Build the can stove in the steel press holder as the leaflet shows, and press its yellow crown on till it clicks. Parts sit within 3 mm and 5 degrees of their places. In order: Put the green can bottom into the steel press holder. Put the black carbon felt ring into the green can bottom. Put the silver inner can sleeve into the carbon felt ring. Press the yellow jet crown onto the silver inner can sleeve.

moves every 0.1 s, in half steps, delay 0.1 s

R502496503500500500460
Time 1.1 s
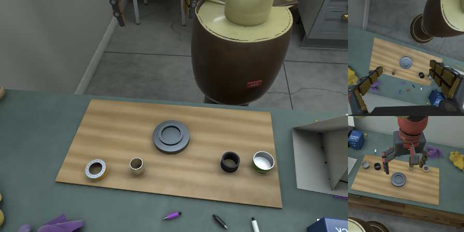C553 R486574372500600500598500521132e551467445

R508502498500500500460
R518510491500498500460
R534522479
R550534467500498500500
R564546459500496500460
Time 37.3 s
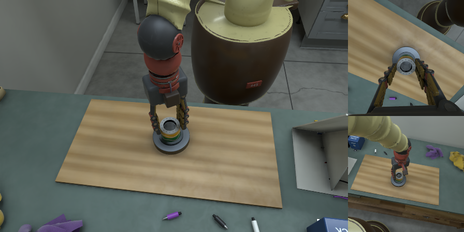C553 R490636346500600500592500538056e528489405

R502496503
hold
hold
hold
R502498503
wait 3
R501500502
R501502502
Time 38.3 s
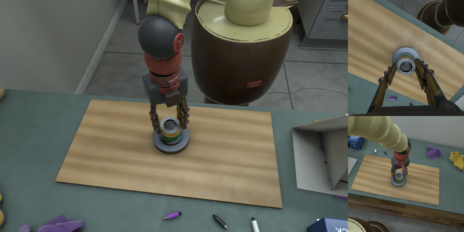C553 R491636347500600500592500538056e528489406

R502504503
R502504503
R502506503
R502508503
R502510503
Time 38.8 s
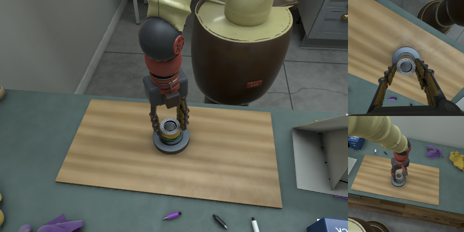C553 R490638346499600500592501538056e528489405

R502496503
hold
hold
hold
hold
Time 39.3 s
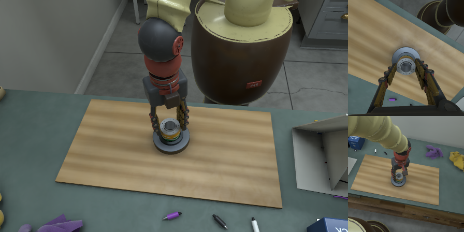C553 R491638347500600500592500538056e528490405

hold
R501498502500500500515
R502496503500500500514
R502496503
hold
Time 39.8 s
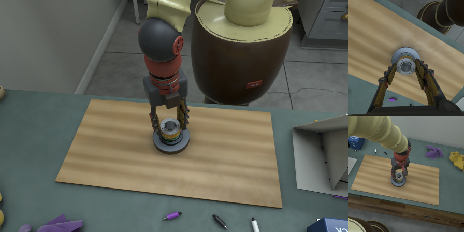C553 R491638347500600500592500538057e528490405

hold
hold
hold
hold
R501490502
R502480503
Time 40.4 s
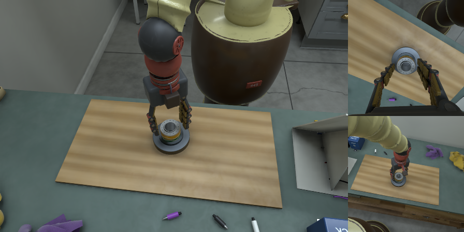C553 R491638347500600500592500538070e528490405

R502462503
R502444503
R501426502
R501416502
R501420502
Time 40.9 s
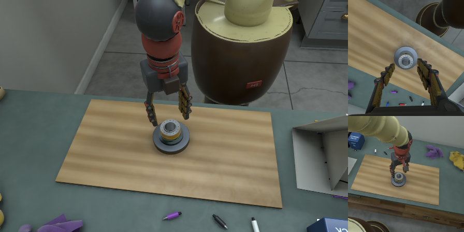C553 R491624347500600500592500538070e531484411

R501432502
R501450502
R500468500
R501482502
hold
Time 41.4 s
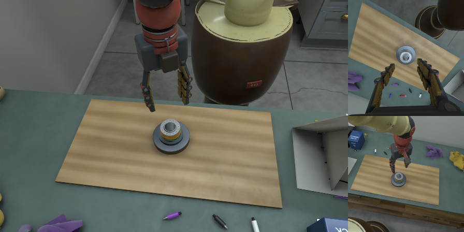C553 R491611347500600500592500538070e536479418

hold
R502496503
hold
hold
hold
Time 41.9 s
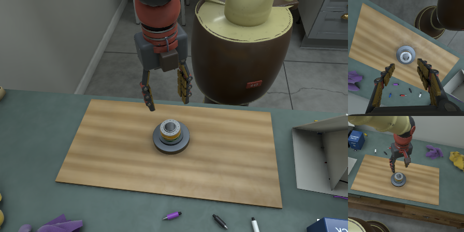C553 R491610347500600500592500538070e536479418

hold
hold
hold
hold
hold
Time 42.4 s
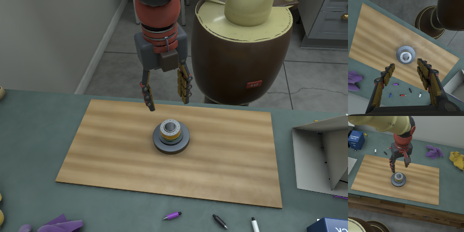C553 R491610347500600500592500538070e536479418

done
